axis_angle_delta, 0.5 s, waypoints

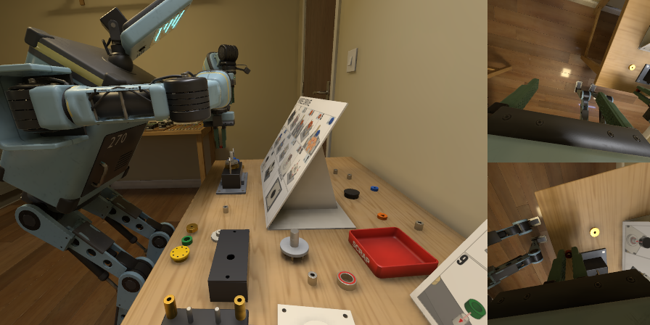R 430 82 101, 0 0 -100, 100 0 0, 13. L 447 363 248, 0 0 -100, 0 -100 0, 110. Base. Camera 570 -757 297, -6 95 -30, 100 5 -5

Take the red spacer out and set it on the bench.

right position: -0.1 0.2 -6.9; rotation: 0.90 -0.43 -0.03 0.2; gripper: 0.9
left position: 0.0 0.0 0.0
base: 0.0 0.0 0.0
